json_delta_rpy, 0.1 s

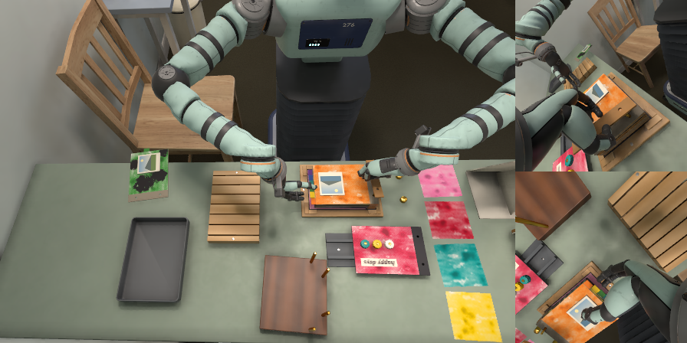R 558 -85 96, 0 90 -43, 0 -43 -90, 51, tips 13 8 105, 20 71 106, 5 71 106. L 514 96 86, -6 6 -100, -2 100 6, 10, tips 15 -23 91, 15 -53 92, 5 -37 55. Base. Camera 892 -164 883, -45 -6 -89, -2 100 -5

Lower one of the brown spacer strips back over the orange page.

{"left": {"position": {"x": -0.2, "y": 0.2, "z": -1.2}, "rotation": {"roll": -0.5, "pitch": 1.5, "yaw": -0.3}, "grip": 0.00}}
